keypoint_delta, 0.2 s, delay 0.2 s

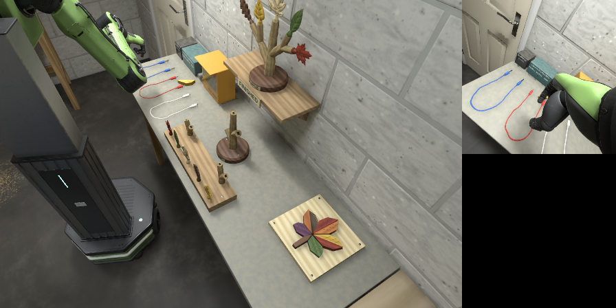R -445 775 1251, -8 100 2, 77 5 63, 23, tips 15 20 125, 15 74 125, 6 43 75, -10 41 66. Base. Camera 986, 0 77 64, 100 0 0

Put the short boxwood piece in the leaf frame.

R516514510491498499505501495t500500500i500499500m500500500r500500499 B500500500
